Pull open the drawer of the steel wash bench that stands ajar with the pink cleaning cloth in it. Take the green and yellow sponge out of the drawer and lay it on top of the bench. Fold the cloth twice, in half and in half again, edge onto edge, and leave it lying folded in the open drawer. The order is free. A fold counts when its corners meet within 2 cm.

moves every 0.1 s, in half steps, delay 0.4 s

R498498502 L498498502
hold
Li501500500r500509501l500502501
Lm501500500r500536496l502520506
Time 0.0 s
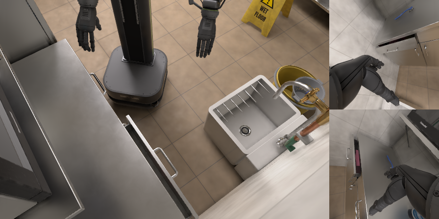C565 R436680402499600500483500401081t513490603i518589604m503590605r489590602l476588586e373611454 L534702415500600500517500599080t513510603i518411604m503411605r489410602l476412586e564681504

Li502500500m502500500r502554473l505545497
Lr502545457l506552473
Lr502521461l504534460
hold
Ll500500487
Lr500500498l501500498
Lr500500498l500500498
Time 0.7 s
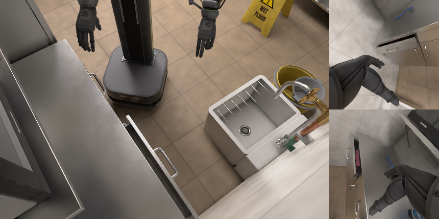C565 R436680402499600500483500401081t513490603i518589604m503590605r489590602l476588586e373611454 L534702415500600500517500599080t513510603i520411604m505411605r491463579l481457583e564681504

Ri501500500r500491501l500498501 Ll500499498
Rm501500500r500464495l502480506
Ri502500500m502500500r502446473l505455497 Lr500500499
Rr502456456l506448473
Rl504466460
hold
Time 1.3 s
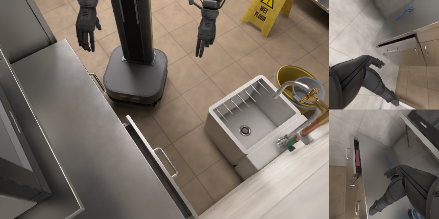C565 R436680402499600500483500401081t513490603i518589604m503590605r489585603l476586587e373611454 L534702415500600500517500599080t513511603i520411604m505411605r491467557l482467551e564681504

Rl500500488
Ri500499500r500501495l500501495 Li500501500
R508488503498500494500t500506501i500491501m500494500 Lt500494501i500509501m500506500
R524468500497500484500t500511501i500486501m500488500 Lt500489501i500514501m500512500
R544442499494500472500t500512501i500486501m500488500 Lt500488501i500514501m500512500
